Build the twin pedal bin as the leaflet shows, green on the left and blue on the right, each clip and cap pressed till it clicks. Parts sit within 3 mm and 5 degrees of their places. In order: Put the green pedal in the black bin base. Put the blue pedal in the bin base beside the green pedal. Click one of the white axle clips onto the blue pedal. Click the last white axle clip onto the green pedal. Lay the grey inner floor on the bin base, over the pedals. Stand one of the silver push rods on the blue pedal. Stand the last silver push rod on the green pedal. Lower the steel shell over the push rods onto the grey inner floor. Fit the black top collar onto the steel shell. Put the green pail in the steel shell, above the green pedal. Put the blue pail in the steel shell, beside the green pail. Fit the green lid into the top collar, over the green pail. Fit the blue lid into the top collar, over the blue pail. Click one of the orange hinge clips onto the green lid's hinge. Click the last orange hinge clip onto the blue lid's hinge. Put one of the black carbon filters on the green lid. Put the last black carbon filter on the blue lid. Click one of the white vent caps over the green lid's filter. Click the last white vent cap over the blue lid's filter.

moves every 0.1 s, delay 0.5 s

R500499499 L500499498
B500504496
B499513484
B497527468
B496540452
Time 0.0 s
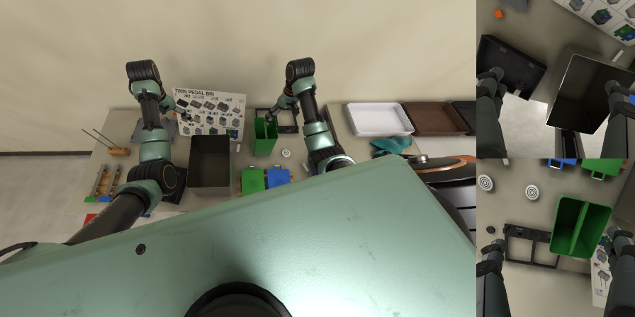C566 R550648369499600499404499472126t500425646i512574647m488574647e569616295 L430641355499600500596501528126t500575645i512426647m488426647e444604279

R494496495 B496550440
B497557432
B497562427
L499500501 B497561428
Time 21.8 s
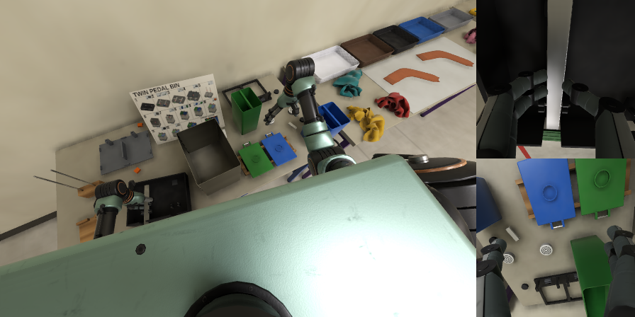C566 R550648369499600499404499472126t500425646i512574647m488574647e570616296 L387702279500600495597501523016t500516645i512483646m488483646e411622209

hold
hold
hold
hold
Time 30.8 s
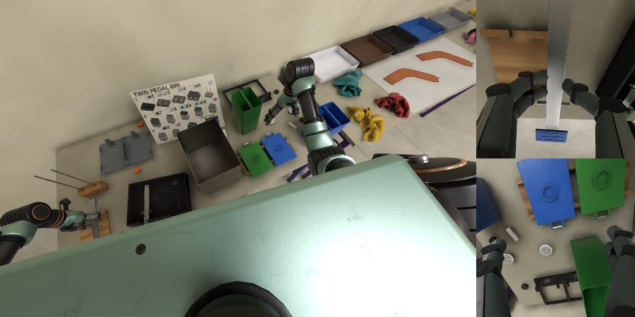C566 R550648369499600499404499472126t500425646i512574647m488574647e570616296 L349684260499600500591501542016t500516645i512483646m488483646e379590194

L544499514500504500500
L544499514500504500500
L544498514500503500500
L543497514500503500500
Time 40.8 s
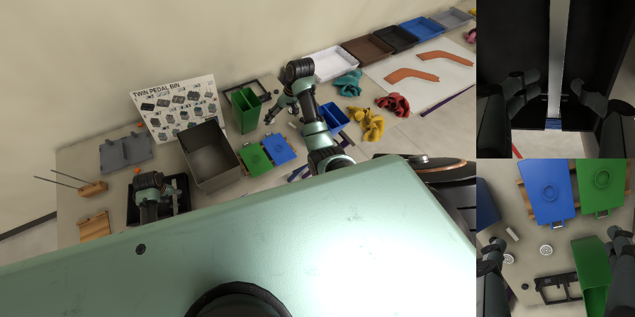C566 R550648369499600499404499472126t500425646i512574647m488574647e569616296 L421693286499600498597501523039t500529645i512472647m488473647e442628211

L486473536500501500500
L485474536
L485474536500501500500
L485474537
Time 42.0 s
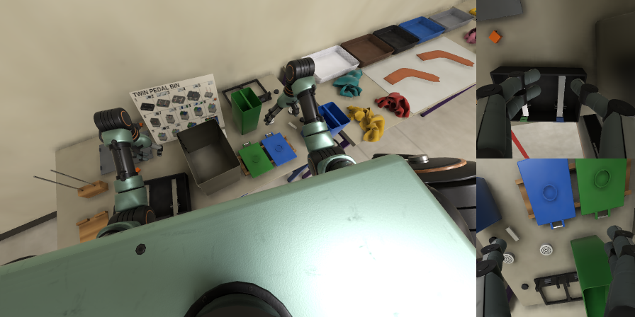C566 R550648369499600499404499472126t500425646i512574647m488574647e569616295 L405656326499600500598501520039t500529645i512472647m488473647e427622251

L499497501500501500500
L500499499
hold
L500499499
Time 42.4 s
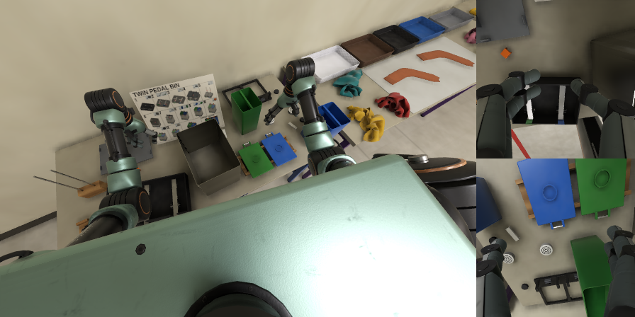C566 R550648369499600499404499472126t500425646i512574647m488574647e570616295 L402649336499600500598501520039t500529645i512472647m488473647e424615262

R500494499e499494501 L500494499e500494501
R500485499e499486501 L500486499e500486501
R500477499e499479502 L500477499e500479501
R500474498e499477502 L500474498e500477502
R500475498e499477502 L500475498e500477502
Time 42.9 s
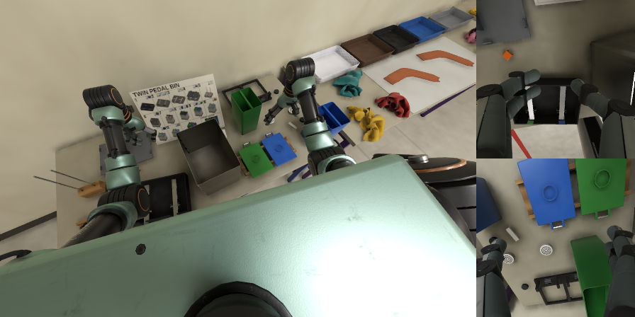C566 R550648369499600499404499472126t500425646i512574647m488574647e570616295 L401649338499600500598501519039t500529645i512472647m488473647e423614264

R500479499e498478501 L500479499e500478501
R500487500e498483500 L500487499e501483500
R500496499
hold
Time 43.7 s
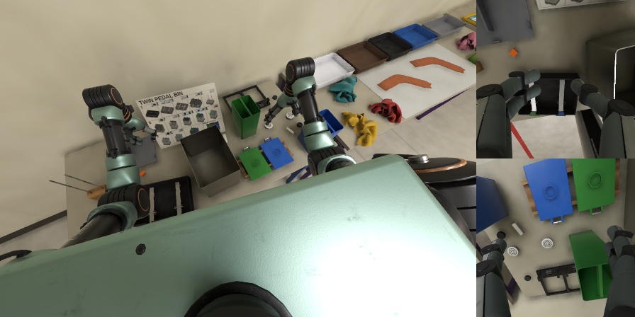C566 R550648369499600499404499472126t500425646i512574647m488574647e569616295 L401649338499600500598501519039t500529645i512472647m488473647e423614264

B504491503
B509482505
B513473508
B518464511
L504499502 B522456513
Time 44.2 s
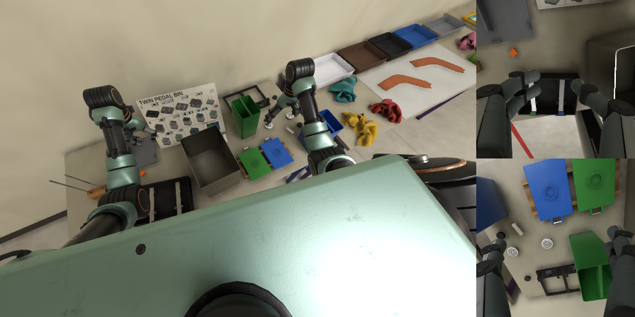C566 R550648369499600499404499472126t500425646i512574647m488574647e570616295 L401649337499600500598501519039t500529645i512472647m488473647e423614264

B525450515
B527445516
B530440518
B531439519
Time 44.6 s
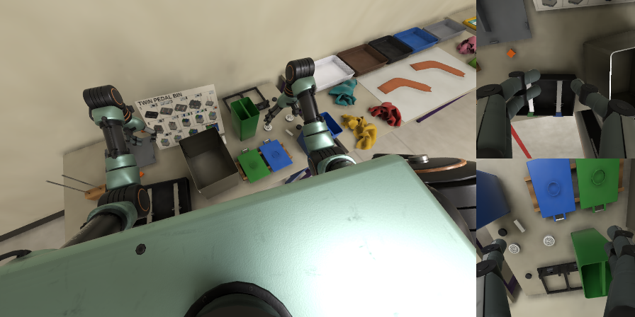C566 R551648369500600500404500472126t500425646i512574647m488574647e571616297 L402649338500600501598500519039t500529645i512472647m488473647e425614266

B532435520
B531437519
B532436519
B531440518
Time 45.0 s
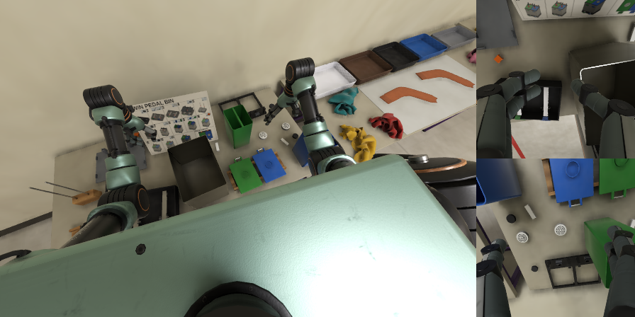C566 R550648369499600499404499472126t500425646i512574647m488574647e570616296 L401649338500600500598500519039t500529645i512472647m488473647e424614265

B529442518
B526448516
B523453514
B519461512
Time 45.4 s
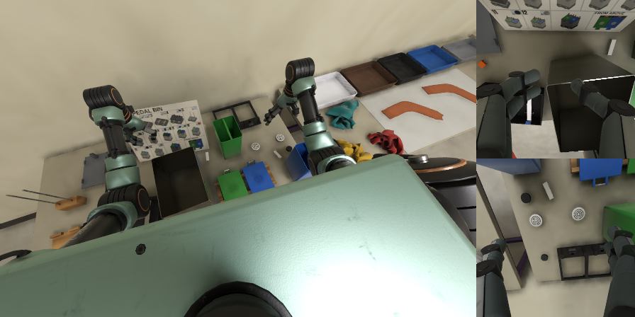C566 R550648369499600499404499472126t500425646i512574647m488574647e571616298 L401649338499600500598501519039t500529645i512472647m488473647e425614266

B515470509
B511479507
B506487504
hold
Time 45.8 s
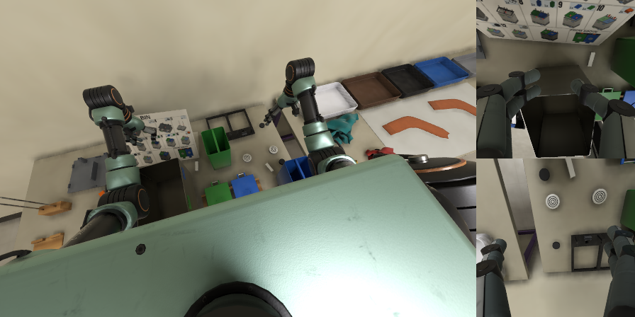C566 R550648368499600499404499472126t500425646i512574647m488574647e569616294 L401649337499600500598501519039t500529645i512472647m488473647e423614263

hold
hold
hold
hold
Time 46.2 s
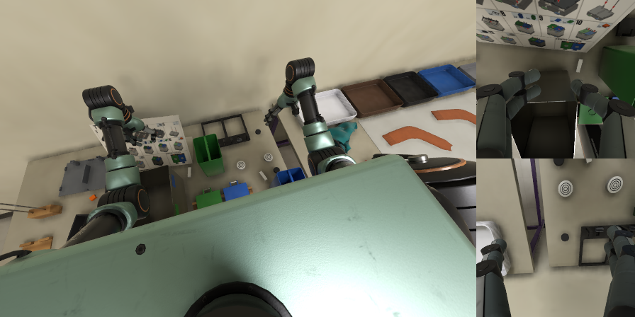C566 R549648368499600499404499472126t500425646i512574647m488574647e569616294 L401649337499600500598501519039t500529645i512472647m488473647e422614263

R500501499500503500500t500502500i500498500m500498500 L503500500t500498500i500502500m500503500
R497502496500507500500t500511500i500489500m500489500 L506501499m500502500
R494502491500511500500t500512500i500488500m500488500 L509503498500501500500t500491498i500508498m500508498
R493503488500515500500t500510499i500489499m500489499 L511505498500502500500t500498500i500502500m500502500
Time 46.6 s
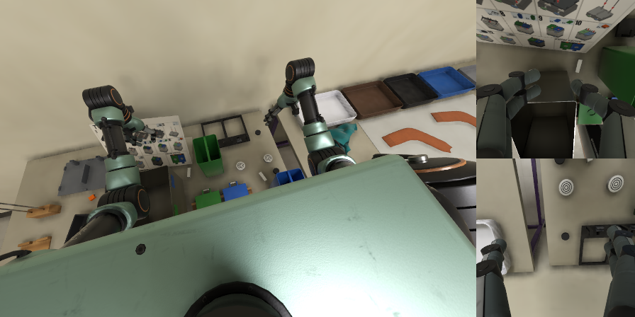C566 R550648368499600499404499472126t500425646i512574647m488574647e570616295 L401649337499600500598501519039t500529645i512472647m488473647e423614264

R493504488500517500500t500507499i500490499m500490499 L513506497500502500500t500492498i500507498m500507498
R492505488500518500500t500506500i500489500m500489500 L515506498500502500500t500502501i500499501m500498501
R492505488500518500500t500506500i500488500m500488500 L515506499500502500500
R491506487500519500500t500506500i500488500m500488500 L515507499500502500500
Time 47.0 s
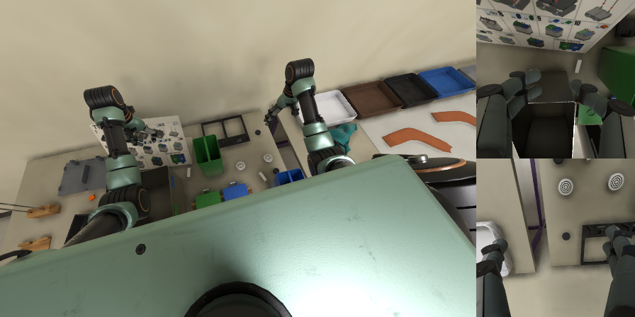C566 R550649368499600499403499477123t500429646i512569647m488569647e569616294 L402649337499600500598501519036t500527645i512473647m488474647e424614263

R491505488500519500500t500508500i500488500m500488500 L515507498
R491505487500519500500t500508500i500488500m500488500 L514506498500501500500
R491505487500518500500t500509500i500488500m500488500 L514507499500502500500
R491506487500518500500t500509500i500488500m500488500 L513509499
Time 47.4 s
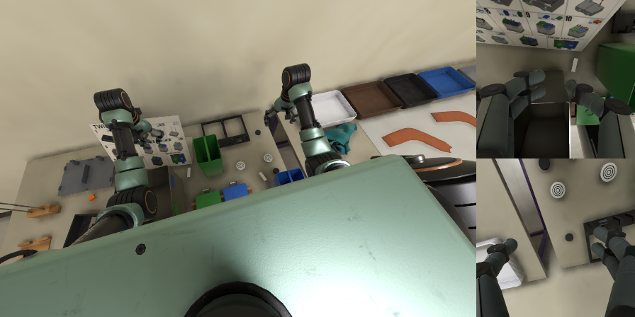C566 R546651363499600499400499503094t500442646i512553647m488553647e567619290 L408652337499600500599501516027t500522644i512478646m488478646e430616263

R492506488500518500500t500509500i500489500m500489500 L513511498500502500500
R493506489500519500500t500510500i500495500m500495500 L511511498
R493507488500519500500t500512500i500496500m500496500 L511512498501501500500
R494507488500519500500t500512500 L510512498501501500500
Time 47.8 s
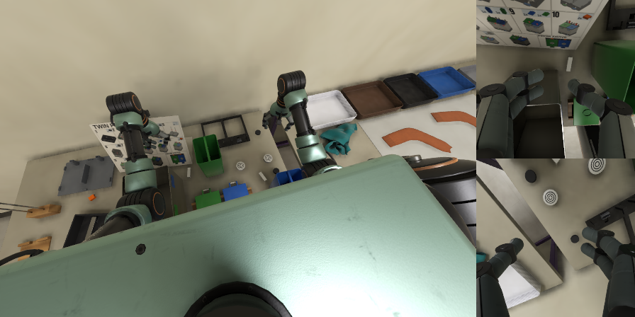C566 R543653359499600500404499526073t500450646i512540647m488540647e565621286 L414655337500600500599500514031t500525645i512477647m488476647e434617262

R494507487500518500500t500502500i500497500m500497500 L509514497
R495508488500518500500t500508498i500491498m500491498 L508514497
R496508489500518500500t500503500i500498500m500498500 L506514497
R496509489500518500500t500510498i500495499m500495499 L504514497500501500500
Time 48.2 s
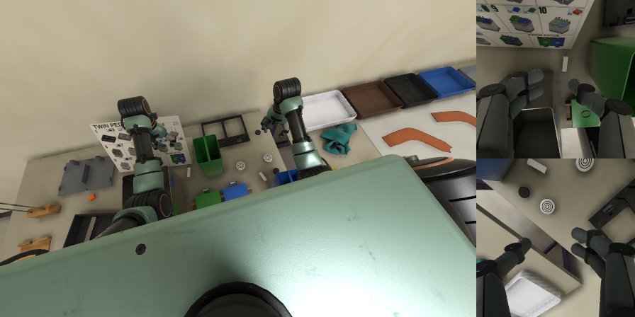C566 R540656355499600500414499551049t500461646i512528647m488528647e562623282 L419659337499600500599501511031t500525645i512477647m488476647e438618261

R495509488500519500500t500501501i500504501m500504501 L503515497
R496510488500519500500 L502514497500500500500
R496510489501518500500t500497501 L502514496
R497511488500518500500 L502515496
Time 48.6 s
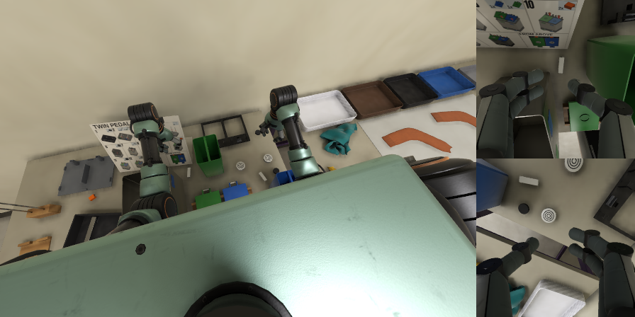C566 R538660349499600500433499574032t500472645i512522646m488522646e559626276 L423666337499600500599501510031t500525645i512477647m488476647e442619259

R497510489500518500500 L502515496
R498510489500518500500 L502516497
R498511489500519500500 L502516496
R498511489500519500500 L502516496
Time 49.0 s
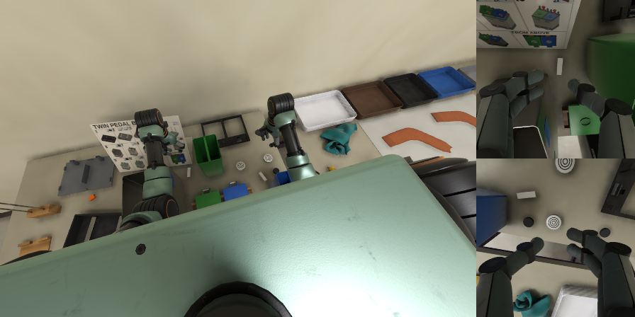C566 R536664345499600500455499589032t500475645i512524647m488524647e557627270 L424672336499600500600501510031t500525645i512477647m488476647e443620258

R498511489500519500500 L501516496
R498511488500518500500 L501515497
R498512489501518500500 L501515496
R498513489500518500500 L502515496
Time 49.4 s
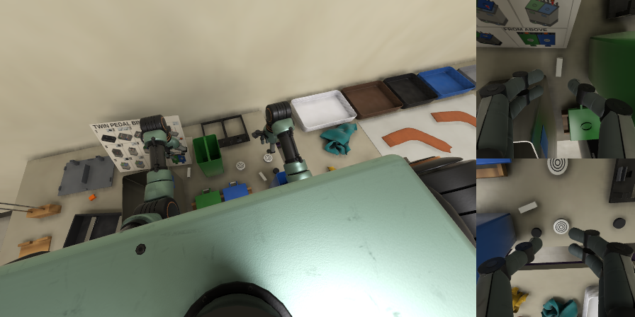C566 R535668341499600500477499597034t500474646i512525647m488525647e556628266 L425678335499600500599501510031t500525645i512477647m488476647e443621257

R499513489500518500500 L502515495
R499515488500519500500 L503515495
R500516488500518500500 L503514495
R501517488500518500500 L503514495
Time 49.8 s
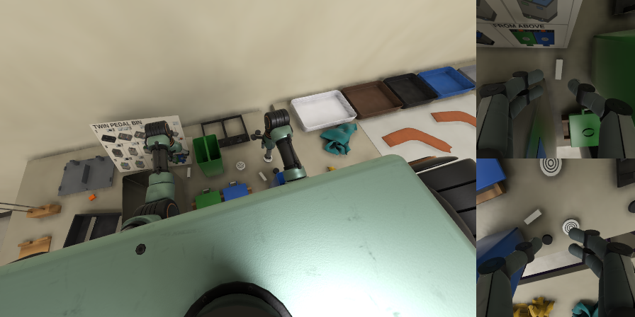C566 R534673337500600500504500600034t500474646i512525647m488525647e555629262 L426685334499600500600501510031t500525645i512477647m488476647e443621256

R501519487500519500500 L503515494
R501520488501518500500 L503514493
R501523487501518500500 L503514494
R502526487500518500500 L502514494
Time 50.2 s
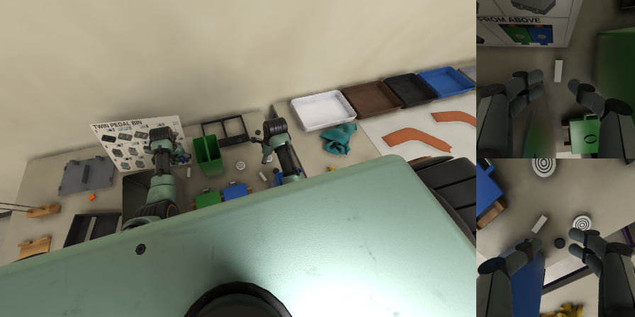C566 R533680332500600501533499594034t500474646i512525647m488525647e555629255 L427693332499600500600501510031t500525645i512477647m488476647e443622254

R504530487500519500500 L502515494
R506531488500519500500 L502515494
R505528489500516500500 L503512495
R504523491500513500500 L502510495
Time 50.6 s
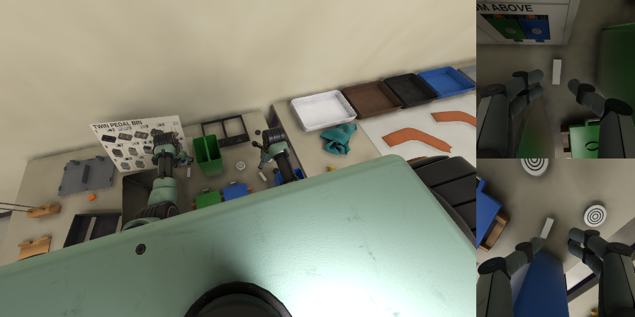C566 R534689327500600501557499582034t500474646i512525647m488525647e555629250 L428699330499600500600501510031t500525645i512477647m488476647e444622253

R502516493501509500500 L502507496
R502511495501506500500 L501504497
R500505496
R500501498500501500500
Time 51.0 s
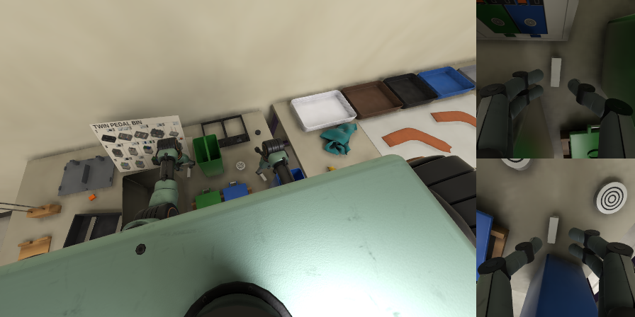C566 R535700323500600500574499567034t500474646i512525647m488525647e556629248 L429705328499600500599501510031t500525645i512477647m488476647e444622253

hold
hold
hold
hold
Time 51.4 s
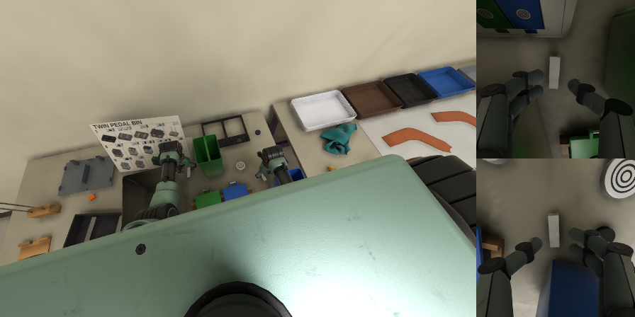C566 R536708320500600501583499555034t500474646i512525647m488525647e557629246 L429708327499600500599501510031t500525645i512477647m488476647e443622253

hold
R500498498
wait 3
R500502499 L500501499
R500505499 L500504499
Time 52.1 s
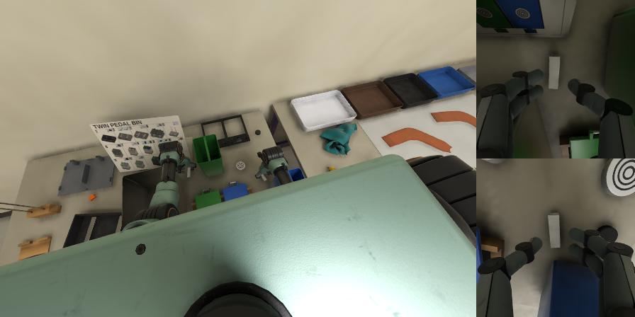C566 R536708320500600501584499554034t500474646i512525647m488525647e557629246 L429708327499600500600501510031t500525645i512477647m488476647e444622253

R500508500 L500508499
R499510500 L499511499
R499512499 L499513499
R499512500 L499512500
R500511500 L500510499
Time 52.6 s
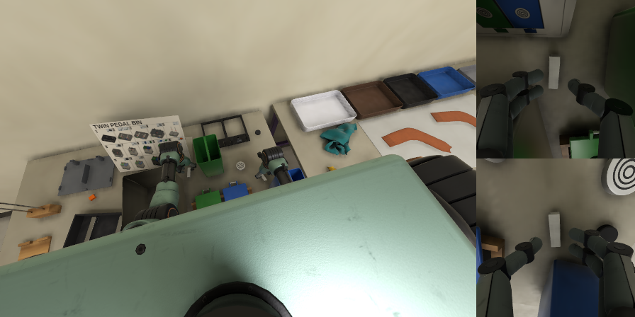C566 R536708319500600501584499554034t500474646i512525647m488525647e557629246 L429709327499600500600501510031t500525645i512477647m488476647e444622253

R500509500 L500508499
R500506499 L500506499
R500503500 L500504499
R500501499 L500502499
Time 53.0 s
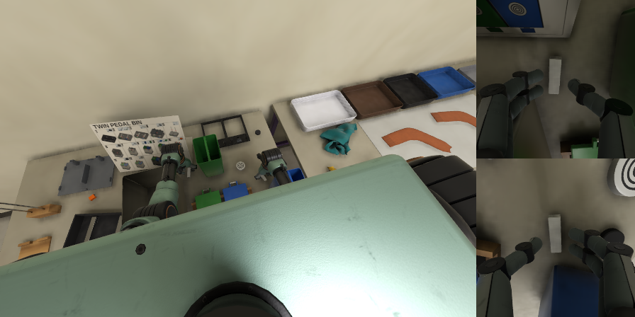C566 R536713319500600501584499554034t500474646i512525647m488525647e556629247 L429713327499600500600501510031t500525645i512477647m488476647e442621255

hold
hold
hold
Rt500505500i500495500m500495500 Lt500496500i500505500m500505500
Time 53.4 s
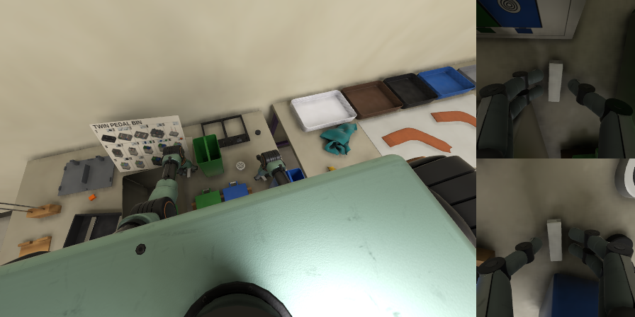C566 R536717320500600501584499554034t500474646i512525647m488525647e556629249 L429717327499600500599501510031t500525645i512477647m488476647e441620257

hold
Rt500505500i500495500m500495500 Lt500496500i500505500m500505500
Rt500505500i500495500m500495500 Lt500496500i500505500m500505500
Rt500505500i500495500m500495500 Lt500496500i500505500m500505500
Rt500505500i500495500m500495500 Lt500496500i500505500m500505500
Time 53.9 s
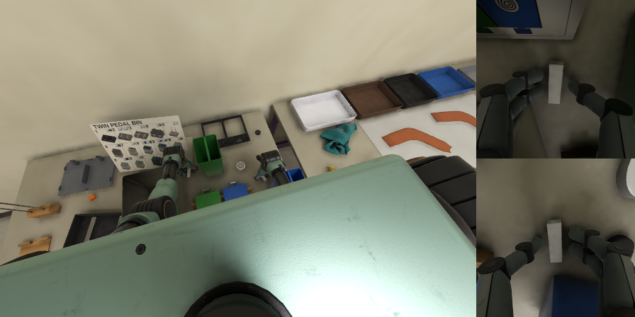C566 R536717320500600501584499554034t500474646i512525647m488525647e556629249 L429718327499600500599501510031t500525645i512477647m488476647e441620258

Rt500505500i500495500m500495500 Lt500496500i500505500m500505500
Rt500505500i500495500m500495500 Lt500501500i500505500m500505500
Rt500504498i500496498m500496498 Lt500496499i500504499m500504499
Rt500513494i500490496m500490496 Lt500487495i500509496m500509496
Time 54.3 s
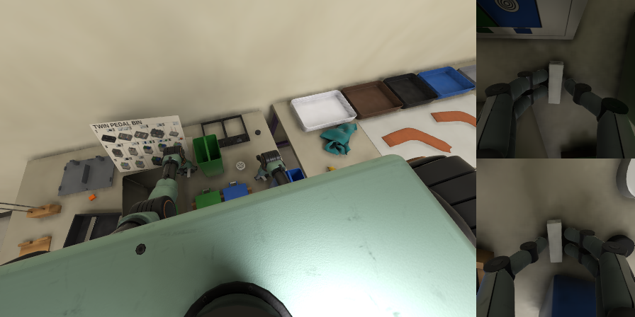C566 R536717320500600501584499554021t500481646i512518647m488518647e556629249 L429718327499600500600501510019t500519645i512483647m488483647e441620258

Rt500521489i500484493m500484493 Lt500477490i500514493m500514493
Rt500523488i500483492m500483492 Lt500477488i500516492m500516492
Ri500482492m500482492 Lt500477489i500517492m500517492
R500496500 L500495499i500518492m500518492
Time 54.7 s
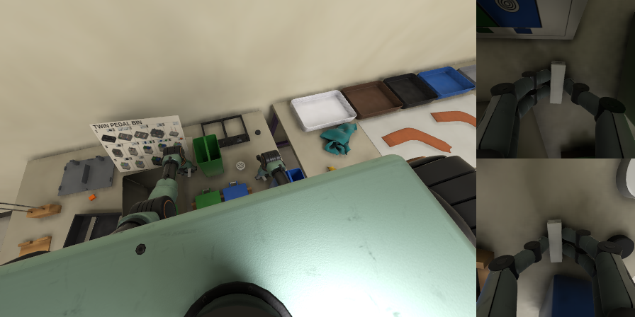C566 R536717320500600501584499554014t500484646i512515647m488515647e556629249 L429718327499600500600501510014t500518646i512487647m488487647e441620258

R500490500 L500488500
R500482500 L499479501
R500474500 L498471502
R499468502500498500500 L497465505
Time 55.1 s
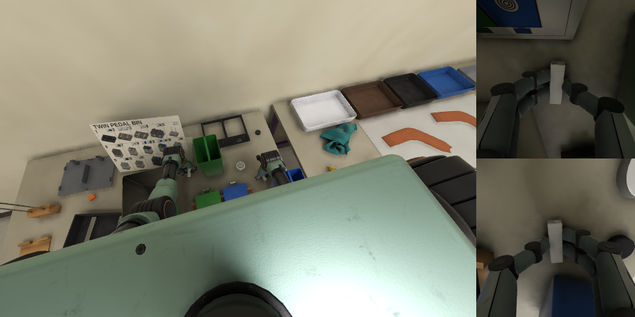C566 R536717320500600501584499554011t500486645i512514646m488514646e556629249 L429718327499600500600501510011t500515645i512487646m488487646e441620258

R498466506500495500500 L497462507
R498466508500492500500 L496461509
R497465511500490500500 L495461510
R497465513500488500500 L494460509
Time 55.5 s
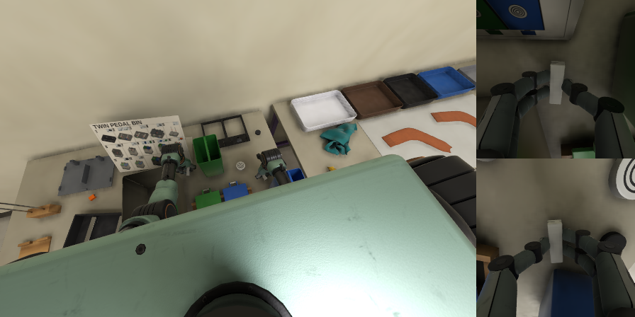C566 R536711320500600501584499554011t500486645i512514646m488514646e556629247 L428711328499600500599501510011t500515645i512487646m488487646e442622254

R497468514499487500500 L495460507
R497468515499485500500 L496459506
R498469517500484500500 L497459505
R500472518500484500500 L497459504
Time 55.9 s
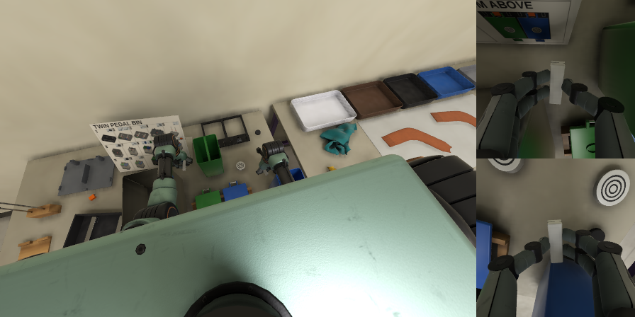C566 R535696324500600501578499563011t500486645i512514646m488514646e556629248 L427695332499600500600501510011t500515645i512487646m488487646e443622254

R501475519500484500500 L496459504
R501479519500484500500 L495461504500502500500
R501481519500485499500 L494464503500507500500
R502482519500485500500 L493470502500512500500
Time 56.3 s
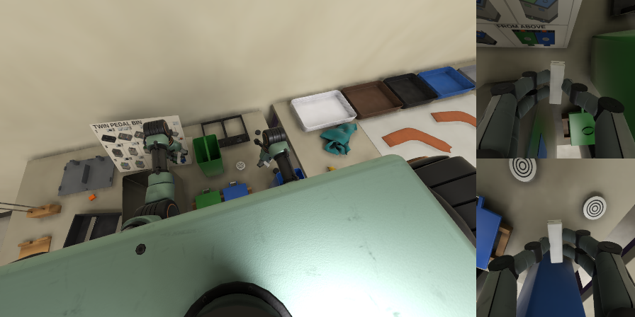C566 R534685329500600501566500575011t500486645i512514646m488514646e555629252 L425680334499600501599501510011t500515645i512487646m488487646e443621255

R503481519500484500500 L493478501500515500500
R503481519500483500500 L493485500500517500500
R502482520500484500500 L494489500499518500500
R502482520500484500500 L494491500499519500500
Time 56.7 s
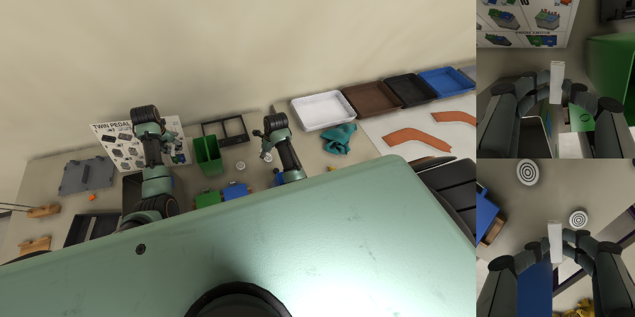C566 R534674339500600501544499590011t500486645i512514646m488514646e555628263 L423662336499600501600501506011t500515645i512487646m488487646e442619260

R502482520500484500500 L494493500500519500500
R503482519500485500500 L493495499500518500500
R503481520501484500500 L493494498500518500500
R502481519500484500500 L493494499500518500500
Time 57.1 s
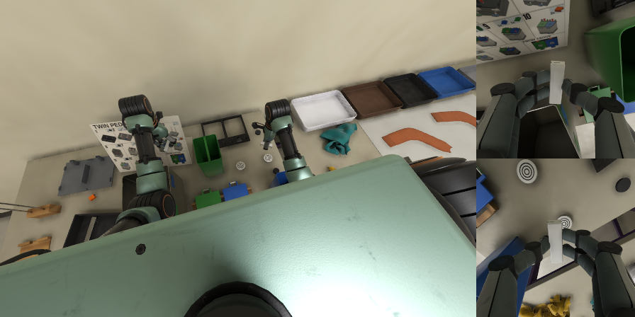C566 R535668346500600501525499597011t500486645i512514646m488514646e556627270 L421656337499600501599501486011t500515645i512487646m488487646e440618261

R502480519500484500500 L494494499500518500500
R501482517500485500500 L494495499500516500500
R501484515501487500500 L494496499500515500500
R501487511501490500500t500521490 L496497499501511500500
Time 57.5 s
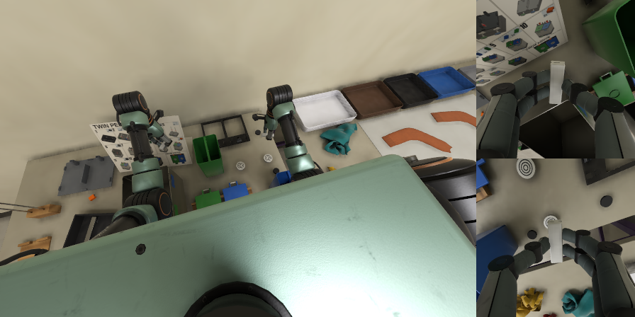C566 R536661355500600500503500600011t500486645i512514646m488514646e557624280 L418653337499600500592501460011t500515645i512487646m488487646e438617263

R502491507500494500500 L498497499501507500500
R502495503500496500500 L499497498500504500500
hold
L500499499500501500500
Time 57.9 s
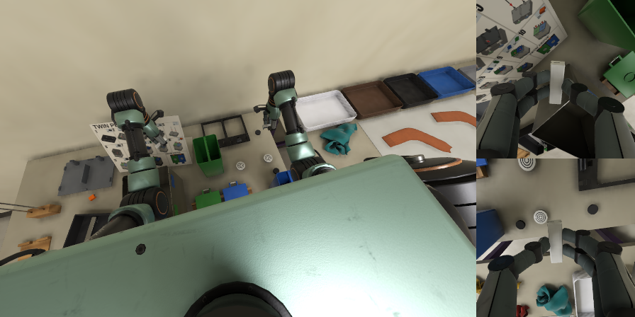C566 R537654363500600500480500598011t500486645i512514646m488514646e556621289 L415651337500600500579501439011t500515645i512487646m488487646e435617263

hold
hold
B500501500
B499505500
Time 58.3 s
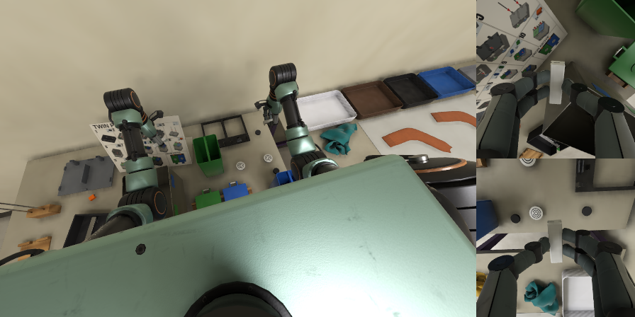C566 R537651366500600501471499596011t500486645i512514646m488514646e557619293 L415651337500600501573501431011t500515645i512487646m488487646e434617263

B497511500
B496518500
B495524500
B494530499
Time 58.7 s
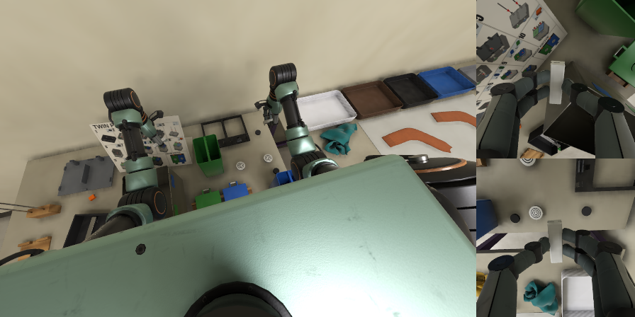C566 R537651366500600501471499596011t500486645i512514646m488514646e557619293 L414651337500600501572501431011t500515645i512487646m488487646e434616263

B492535499
B491541499
B490545500
B489550499
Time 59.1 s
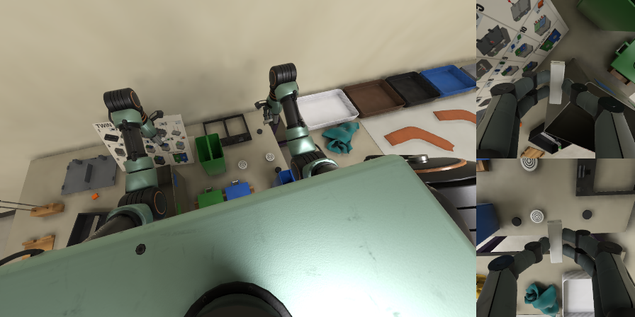C566 R537651366499600501472499596011t500486645i512514646m488514646e556619293 L414650336499600501572501431011t500515645i512487646m488487646e434616263

B487555499
B487559499
B486562499
B486566499
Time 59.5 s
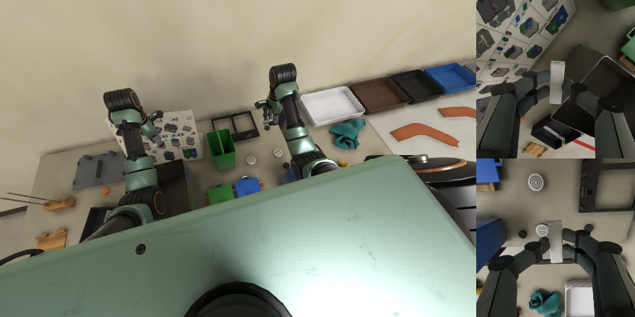C566 R537651366499600501472499596011t500486645i512514646m488514646e558619294 L414651337500600501572501431011t500515645i512487646m488487646e436616264

B485568499
B484572499
B483574499
B483574499
